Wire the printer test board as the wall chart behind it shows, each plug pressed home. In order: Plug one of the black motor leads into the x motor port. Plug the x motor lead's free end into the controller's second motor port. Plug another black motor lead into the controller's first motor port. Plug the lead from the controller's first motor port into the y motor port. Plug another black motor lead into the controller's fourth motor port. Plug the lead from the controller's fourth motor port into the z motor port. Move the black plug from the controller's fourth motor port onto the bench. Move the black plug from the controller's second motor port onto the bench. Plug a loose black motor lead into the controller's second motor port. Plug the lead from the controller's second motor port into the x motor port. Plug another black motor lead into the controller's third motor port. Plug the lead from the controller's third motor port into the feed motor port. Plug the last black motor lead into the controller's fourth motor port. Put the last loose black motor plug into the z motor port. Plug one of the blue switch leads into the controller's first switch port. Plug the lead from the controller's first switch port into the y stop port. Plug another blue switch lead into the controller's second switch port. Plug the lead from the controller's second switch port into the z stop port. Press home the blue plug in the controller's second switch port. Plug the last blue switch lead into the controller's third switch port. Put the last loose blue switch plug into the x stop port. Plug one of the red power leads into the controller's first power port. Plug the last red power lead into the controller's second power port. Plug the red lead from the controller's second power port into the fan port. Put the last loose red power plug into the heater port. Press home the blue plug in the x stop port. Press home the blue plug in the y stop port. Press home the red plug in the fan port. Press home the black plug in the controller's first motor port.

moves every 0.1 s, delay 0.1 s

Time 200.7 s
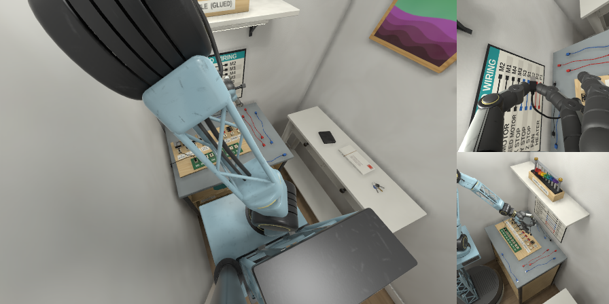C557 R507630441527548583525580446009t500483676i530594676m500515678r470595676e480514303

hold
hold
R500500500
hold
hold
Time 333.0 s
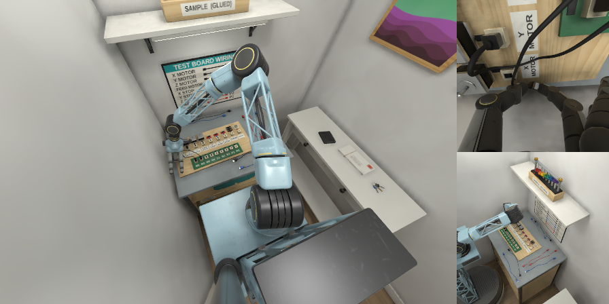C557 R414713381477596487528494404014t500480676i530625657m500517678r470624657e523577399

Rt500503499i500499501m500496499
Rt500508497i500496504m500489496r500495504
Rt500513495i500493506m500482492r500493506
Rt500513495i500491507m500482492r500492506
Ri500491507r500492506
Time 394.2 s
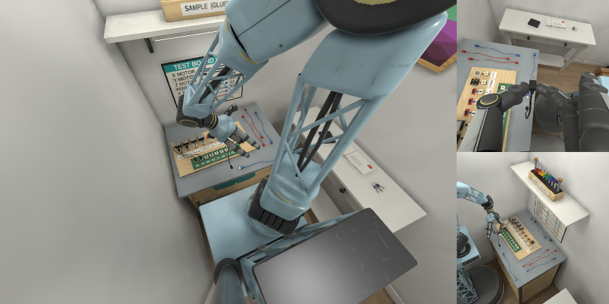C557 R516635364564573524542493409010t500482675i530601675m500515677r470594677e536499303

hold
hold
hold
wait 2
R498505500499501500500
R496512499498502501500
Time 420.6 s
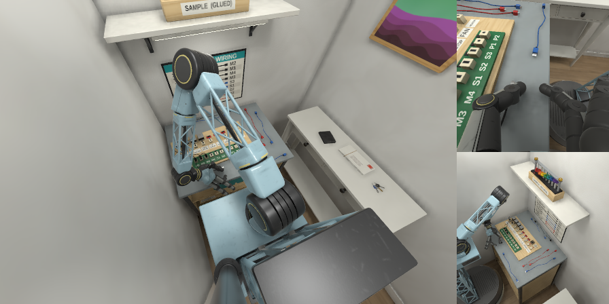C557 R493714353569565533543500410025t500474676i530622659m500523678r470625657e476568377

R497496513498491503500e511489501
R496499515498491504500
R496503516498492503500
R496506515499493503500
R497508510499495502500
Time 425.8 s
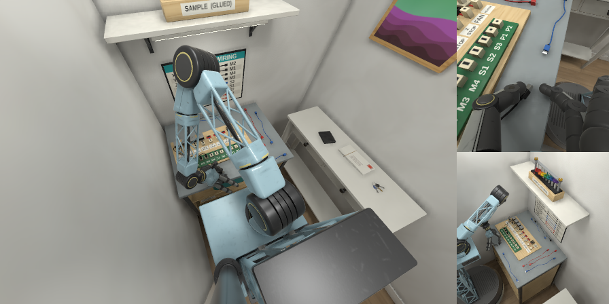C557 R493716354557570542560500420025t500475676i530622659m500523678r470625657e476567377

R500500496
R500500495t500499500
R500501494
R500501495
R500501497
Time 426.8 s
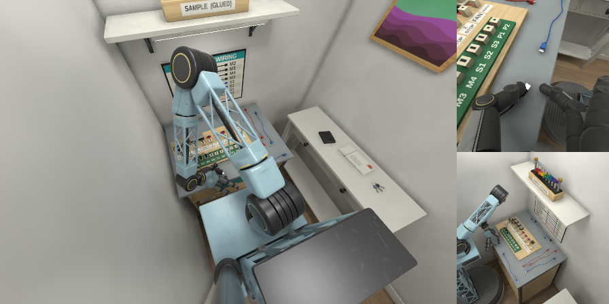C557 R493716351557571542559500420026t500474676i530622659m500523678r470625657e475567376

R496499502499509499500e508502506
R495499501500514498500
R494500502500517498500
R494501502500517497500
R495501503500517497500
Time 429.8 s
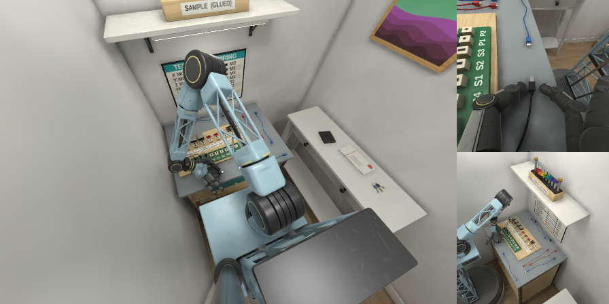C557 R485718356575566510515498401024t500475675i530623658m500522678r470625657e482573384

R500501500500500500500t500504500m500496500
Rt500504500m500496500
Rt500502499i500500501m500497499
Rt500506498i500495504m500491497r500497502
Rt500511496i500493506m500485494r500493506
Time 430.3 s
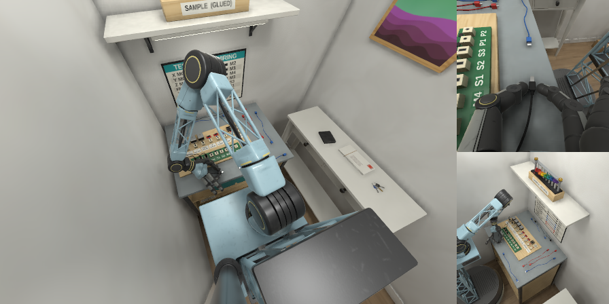C557 R485718356575566510515498401015t500479676i530625657m500517678r470625657e482573383

Rt500513496i500491508m500483493r500493506
Ri500494505r500492506
Rt500510496i500495504m500486494r500492506
Rt500511496i500495503m500484493r500492506
R501500500i500496502r500492505
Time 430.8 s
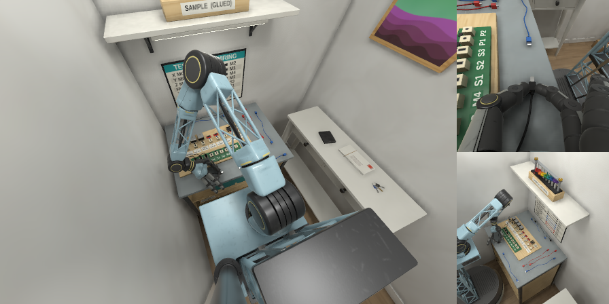C557 R485718356575566510515498401009t500482675i530612667m500514676r470614666e482573384

R504497502500499500500i500497502r500492505e505498503
R509493504500498500500t500509497i500493504m500487495
R516491508500497501500t500505498m500493497r500494503
R522491512499497501500t500504499i500496502m500495499
R525494515499497501500i500496502m500494498r500495502
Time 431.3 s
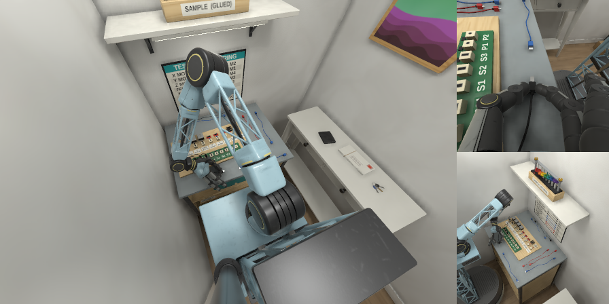C557 R489716357574566512518498402009t500482675i530603673m500514677r470603672e485571384

R527497516500497500500i500496502r500495502
R527499516500496500500r500495502e519493504
R528500517500496501500
R529500517500496501500t500504499i500498501
R530501516500497501500i500499500r500501500
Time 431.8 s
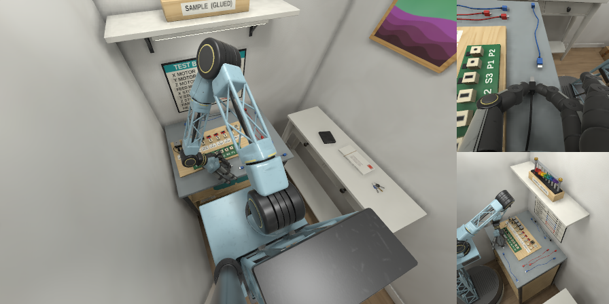C557 R504715367572567516524497403010t500482675i530599675m500515677r470595676e497564386

R529502514500497501500t500505498i500499500m500492497r500501500
R529502513500496501500t500506498i500498500m500491497r500499500e518496505
R525503511t500504499i500498501m500493498
R520504508500498500500t500505498i500498501m500492497
R513506506t500502499i500501500m500496499r500502499
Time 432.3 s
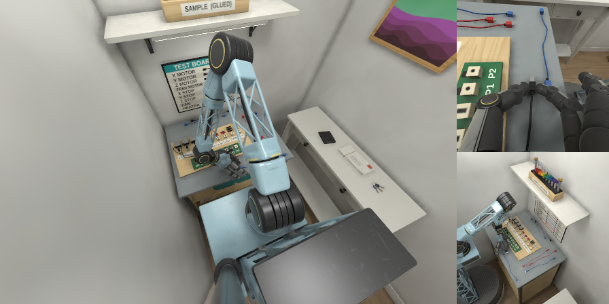C557 R518717374570568520529497404010t500482676i530596676m500515677r470594676e505563388

R506507503500499500500i500505497m500497499r500506497
R502505502i500508496r500509496
Ri500509495r500509496
Rt500503499m500495498r500506497
Rt500504499i500501500m500493498r500501500
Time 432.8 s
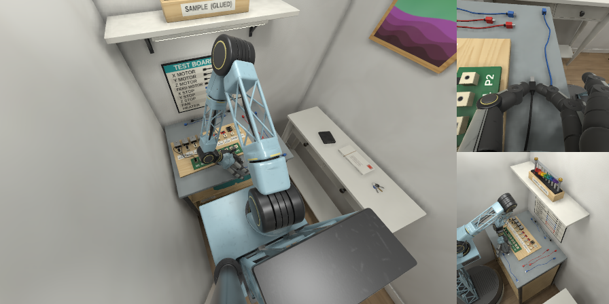C557 R521718375570568520530497405010t500481675i530604672m500515677r470604672e505564389

Rt500505498i500496502m500491497r500495502
Rt500506498i500493504m500490496r500494503
Rt500507498i500494503m500489496r500494503
Rt500505498m500492497
Rt500502499i500501499m500497499r500501500
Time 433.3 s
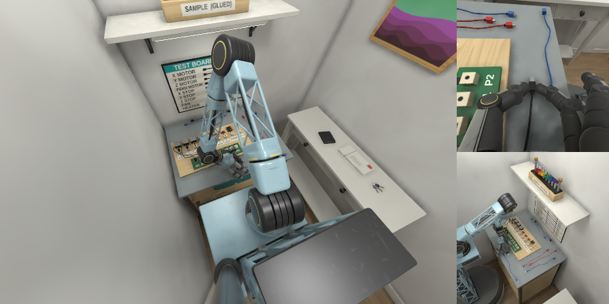C557 R521719375570568520530497405009t500482675i530599674m500514677r470600674e505564389

R501500500t500499500i500504498m500501500r500503498
hold
Rt500499500i500502499m500501500
Rt500498500m500501500
Rt500496500m500503500
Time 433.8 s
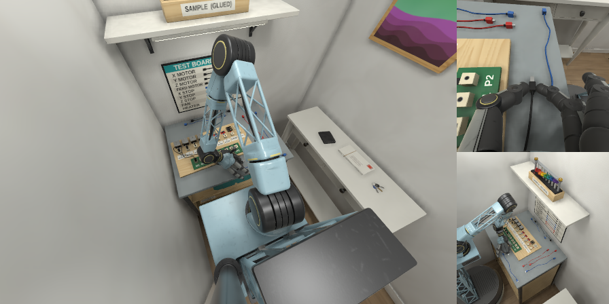C557 R521718375570568520530497405013t500481675i530602673m500517678r470601673e506564389

Rt500493500i500508496m500507500r500508496
Rt500492500i500514491r500513492
Rt500493501i500516489r500515491
Rt500494501i500513490r500513490
Ri500509493r500510492
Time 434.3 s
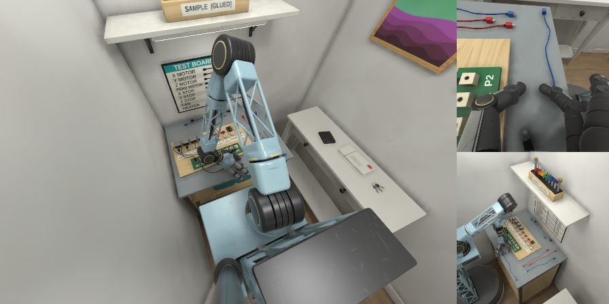C557 R521718375570568520530497405026t500474675i530614665m500523678r470614666e506564389

Rt500497501i500505496
Ri500503497
Rr500505496
Rt500499501r500505496
Rt500500501
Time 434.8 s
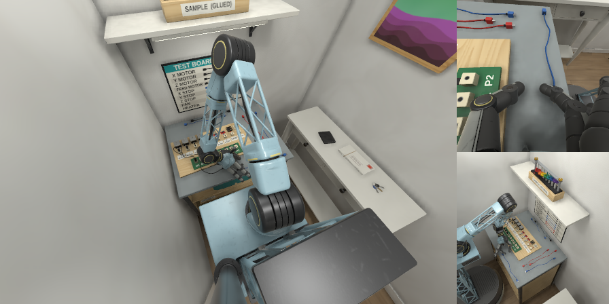C557 R521718375570568520530497405029t500471676i530624657m500523678r470622659e506564389

hold
Rt500500501
Rt500501500
R501501500500500500500
Rt500501500
R500500500
R498495499500499500500t500501500
R494491497499497501500
R488489494499494502500t500502500e499489492
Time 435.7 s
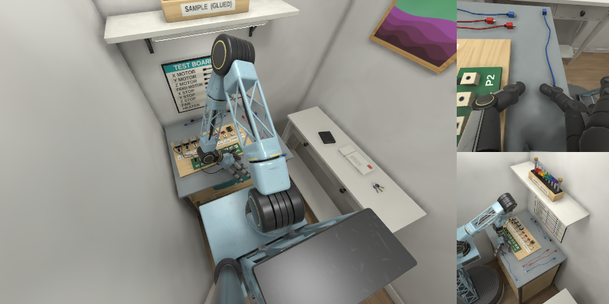C557 R520718375570568521531498405027t500473676i530624657m500523678r470623658e505563388

R484490493499492502500
R481492494499489503500
R480494493499488503500
R479496493499488503500
R478497493499488503500
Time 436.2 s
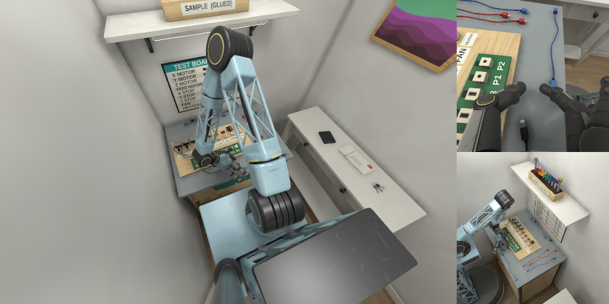C557 R512713372563572531546498411026t500475676i530624657m500524678r470623658e502557384

R478498492499488504500e490497494
R478499490499489504500
R480500491499491503500
R482501493499493502500
R487502494499495501500
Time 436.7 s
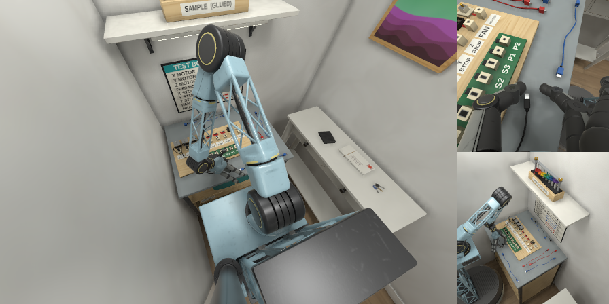C557 R500712368551576541563500422025t500475676i530624657m500524678r470623658e495556380

R491502495500497501500
R495501497500498501500
hold
hold
R501500500
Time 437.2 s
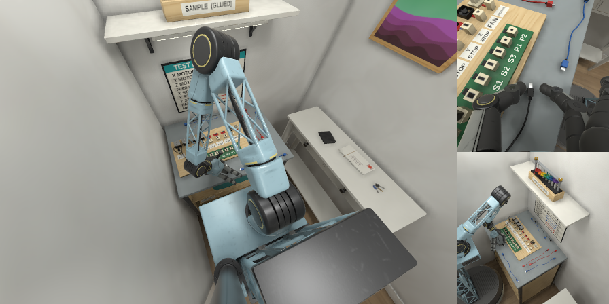C557 R496713366548576543567500426025t500475676i530624657m500524678r470623658e492556379

hold
hold
R498505499
R496510497
R496512498e494515507
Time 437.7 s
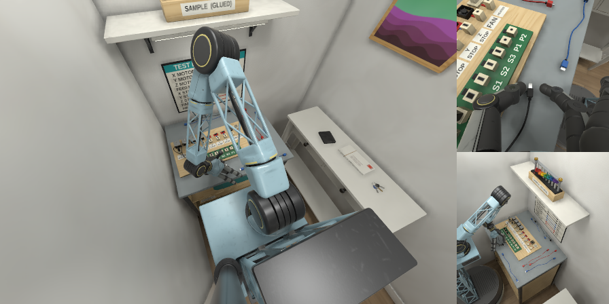C557 R496714366548577543567500426025t500475676i530624657m500524678r470623658e492557379

R498510500
R500507501
R499505500
R499503499500501500500
R500502498
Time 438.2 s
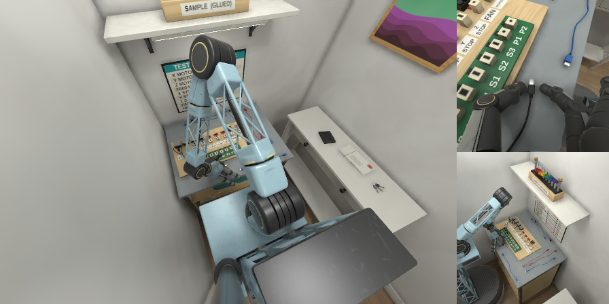C557 R495718366548576543567500425025t500475676i530624657m500524678r470623658e489562382

R501501497500502499500t500499500
R501500497500503499500
R500498497500504499500
R501497497500505498500t500501499
R501497496501505498500
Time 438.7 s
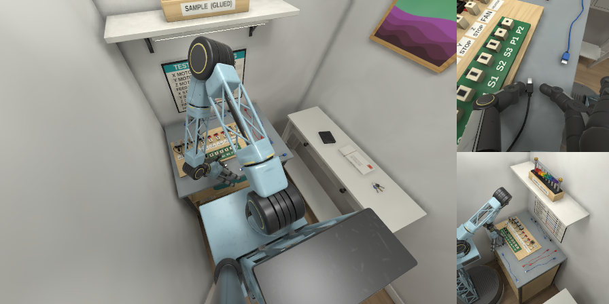C557 R495718364551576541563500422027t500474676i530624657m500524678r470623658e488563381

R501497496501506498500
R501498496501506498500
R502499496501506498500
R501499495501506498500
R501498495501506498500
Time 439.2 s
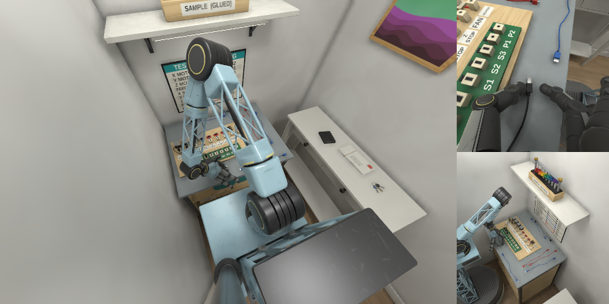C557 R496716362557573537555500416026t500475675i530624657m500524678r470623658e487563381

R500499496501506498500
R500500496501506498500
R500500496501506498500e499506503
R500500497501505498500
R501500498501503499500
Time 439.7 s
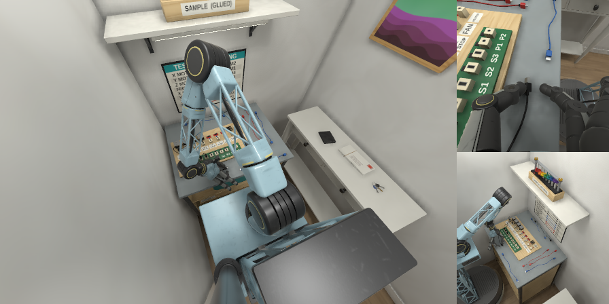C557 R496716360563570532546500411026t500475675i530624657m500524678r470623658e485565381

hold
Rt500500501
hold
hold
R500500500
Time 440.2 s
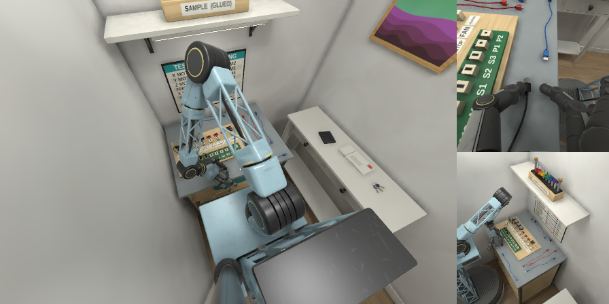C557 R496716359565570531543500410026t500474676i530624657m500524678r470623658e485566382

hold
R500500501
hold
R501501500t500500499
hold
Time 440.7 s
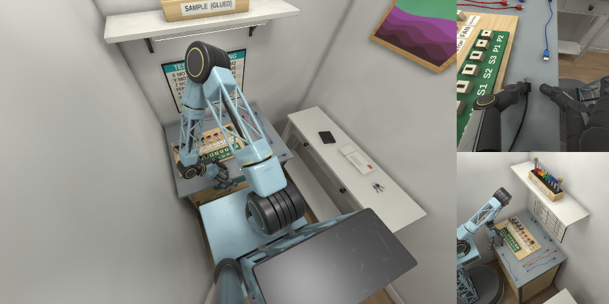C557 R496716360565570531543500410026t500474676i530624657m500524678r470623658e485566382

R501501499
R501500498
R502499496
R502499496
R502499496
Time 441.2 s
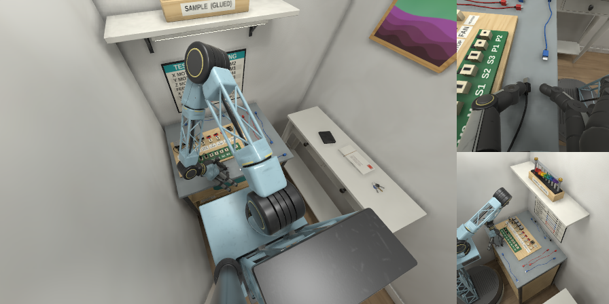C557 R497716358565569531543500410026t500474675i530624657m500524678r470623658e485566381

R502500497t500500501
R502501497
R501501497
hold
Rt500501500
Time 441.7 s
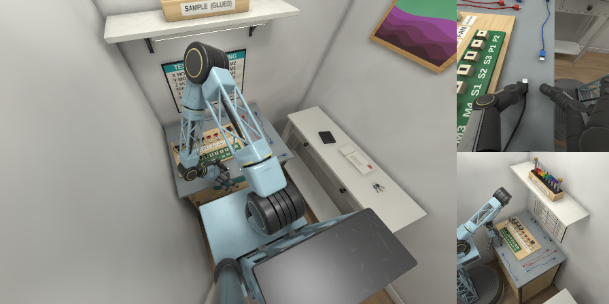C557 R498716357565569531543500410026t500474676i530624657m500524678r470623658e484566381

hold
hold
hold
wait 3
Rt500500499
hold
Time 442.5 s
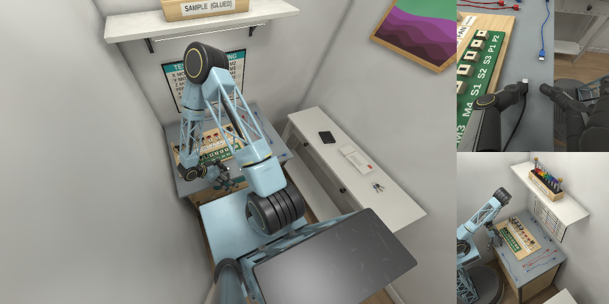C557 R498716357565569531543500410026t500474676i530624657m500524678r470623658e484566381

hold
hold
hold
hold
hold
Rt500500501
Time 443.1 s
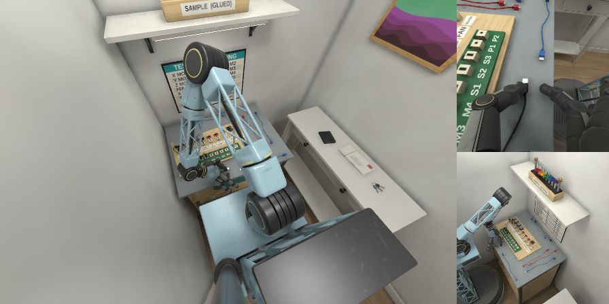C557 R498716357565569531543500410026t500474675i530624657m500524678r470623658e484566381

hold
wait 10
Rt500501500
hold
hold
hold
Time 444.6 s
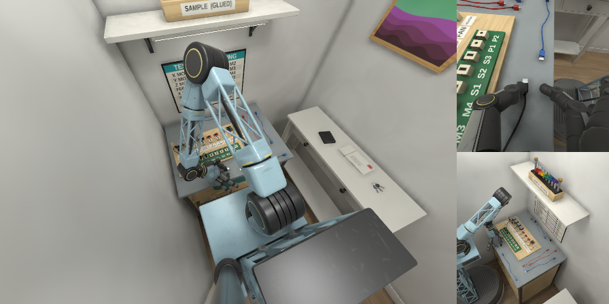C557 R498716357565569531543500410026t500475676i530624657m500524678r470623658e484566381

Rt500500499
hold
hold
hold
hold
hold
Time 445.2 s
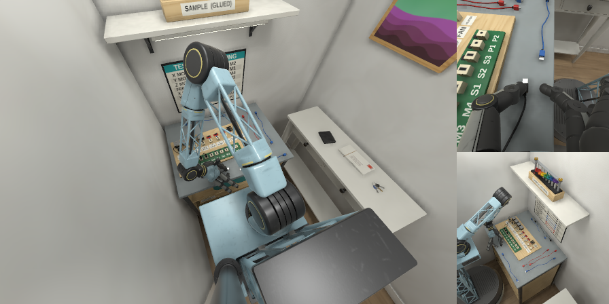C557 R498716357565569531543500410026t500474675i530624657m500524678r470623658e484566381

Rt500500501
hold
hold
hold
hold
hold
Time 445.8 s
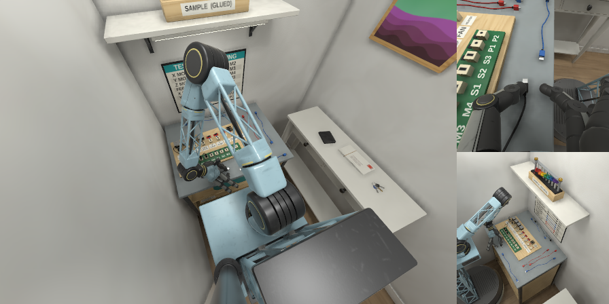C557 R498716357565569531543500410026t500474676i530624657m500524678r470623658e484566381

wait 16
Rt500500499
hold
hold
hold
hold
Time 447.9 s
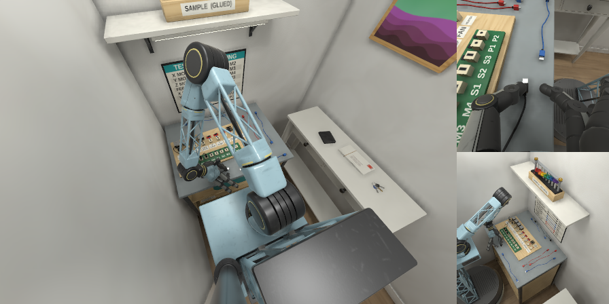C557 R498716357565569531543500410026t500474675i530624657m500524678r470623658e484566381

Rt500500501
hold
hold
hold
hold
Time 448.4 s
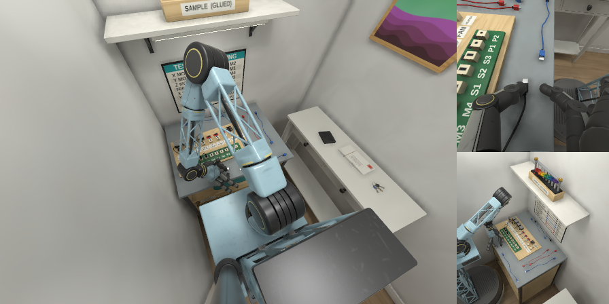C557 R498716357565569531543500410026t500474676i530624657m500524678r470623658e484566381

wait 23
Rt500499500
hold
hold
hold
hold
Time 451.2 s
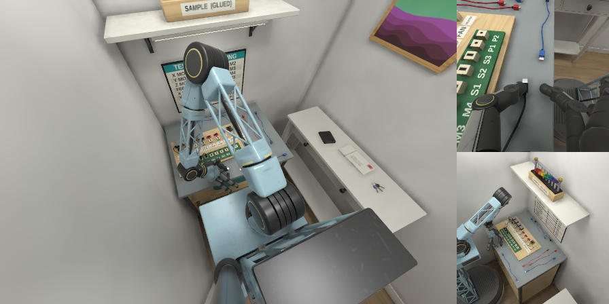C557 R498716357565569531543500410026t500474676i530624657m500524678r470623658e484566381

hold
hold
Rt500501500
hold
hold
hold
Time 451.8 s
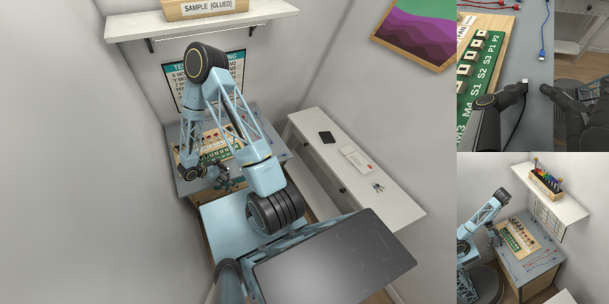C557 R498716357565569531543500410026t500474676i530624657m500524678r470623658e484566381

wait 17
Rt500500501
hold
hold
hold
R501501500t500499500
hold
hold
hold
hold
hold
Rt500500499
hold
hold
hold
hold
hold
Rt500500501
hold
hold
hold
hold
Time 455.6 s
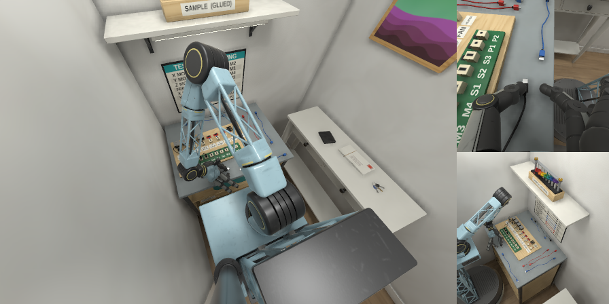C557 R498716357565569531543500410026t500474676i530624657m500524678r470623658e484566381

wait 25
Rt500499500
hold
hold
hold
hold
hold
hold
hold
Rt500501500
hold
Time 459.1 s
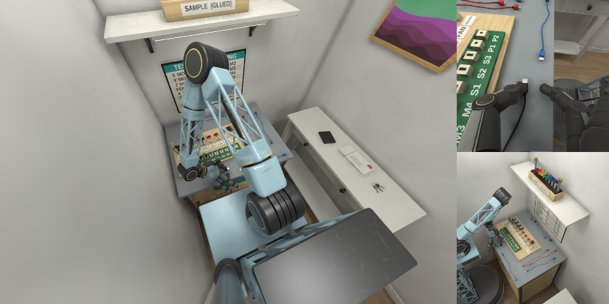C557 R498716357565569531543500410026t500474676i530624657m500524678r470623658e484566381

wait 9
Rt500499500
hold
hold
hold
hold
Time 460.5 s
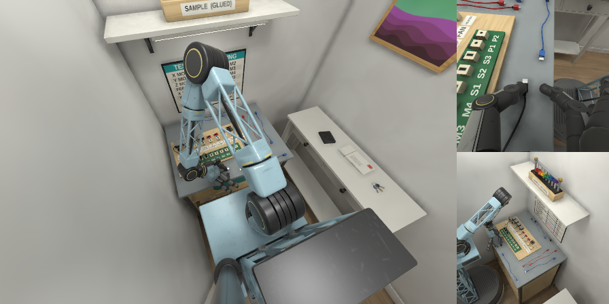C557 R498716357565569531543500410026t500474676i530624657m500524678r470623658e484566381

Rt500500501
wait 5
Rt500500499
hold
hold
hold
hold
Rt500500501
hold
hold
hold
R500500500
R501499500
R501497499
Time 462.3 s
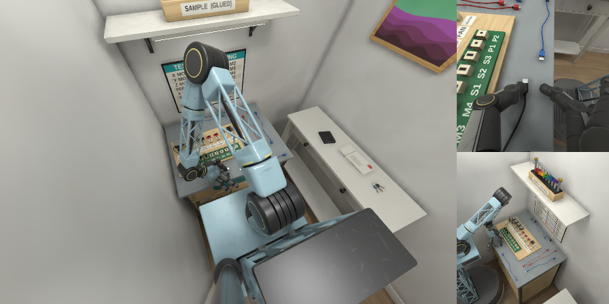C557 R498716357565569531543500410026t500474676i530624657m500524678r470623658e484566381

R501497499
R501498499
hold
hold
hold
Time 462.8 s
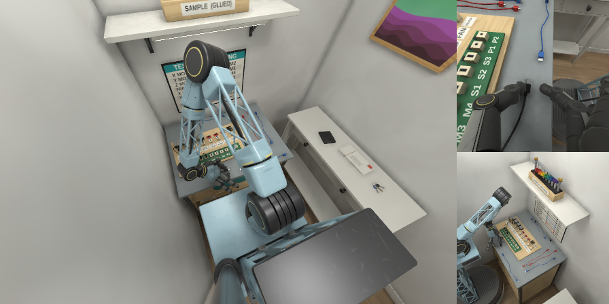C557 R498715356565570531543500410026t500474676i530624657m500524678r470623658e484565381

R499500503
R498500505
R497502507
R498504506
R498505505
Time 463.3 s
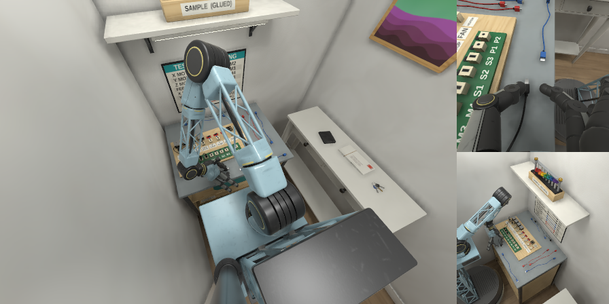C557 R497715358565570531543500410026t500474676i530624657m500524678r470623658e485565381

R499506503
R499506502
R500505501
R501503497e500505503
R502502494
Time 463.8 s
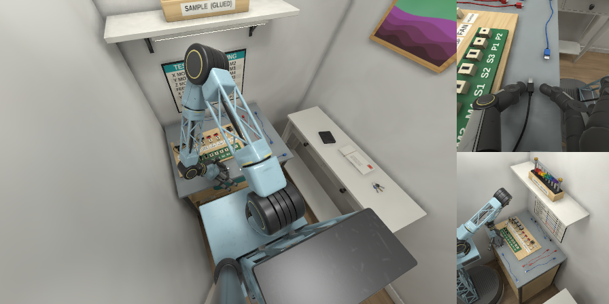C557 R497718360565569531543500410026t500474676i530624657m500524678r470623658e484568382

R503501492
R503501491t500501499
R504501491
R503500492
R502500495
